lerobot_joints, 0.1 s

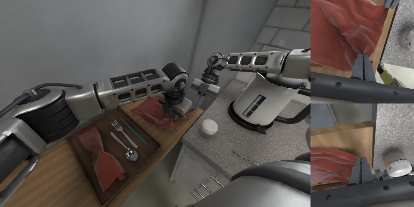R joints 96 69 -115 86 -57 80 -111, 389 -347 47, -25 43 -87, -87 -49 0, 2. L joints 80 -19 -90 69 -103 81 22, 365 -216 64, 7 -16 -98, -92 -40 0, 2. Torso joints 475. Base. Head -22 45. Camera 115 -31 441, 66 -27 -71, -38 -93 0
{"right_j1.pos": 95.8, "right_j2.pos": 69.0, "right_j3.pos": -115.2, "right_j4.pos": 86.1, "right_j5.pos": -56.8, "right_j6.pos": 79.6, "right_j7.pos": -111.3, "right_grip.pos": 1, "left_j1.pos": 80.3, "left_j2.pos": -19.3, "left_j3.pos": -89.7, "left_j4.pos": 68.6, "left_j5.pos": -103.4, "left_j6.pos": 80.5, "left_j7.pos": 21.6, "left_grip.pos": 2, "t1.pos": 475.3, "forward.pos": 0.0, "left.pos": 0.0, "turn_left.pos": 0.0, "pan.pos": -22.0, "tilt.pos": 45.0}

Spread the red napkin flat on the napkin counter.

{"right_j1.pos": 96.1, "right_j2.pos": 68.9, "right_j3.pos": -114.9, "right_j4.pos": 87.7, "right_j5.pos": -57.0, "right_j6.pos": 79.2, "right_j7.pos": -109.6, "right_grip.pos": 0, "left_j1.pos": 81.6, "left_j2.pos": -17.1, "left_j3.pos": -88.6, "left_j4.pos": 71.8, "left_j5.pos": -102.6, "left_j6.pos": 81.8, "left_j7.pos": 22.3, "left_grip.pos": 2, "t1.pos": 475.3, "forward.pos": 0.1, "left.pos": 0.0, "turn_left.pos": 0.0, "pan.pos": -22.0, "tilt.pos": 45.0}
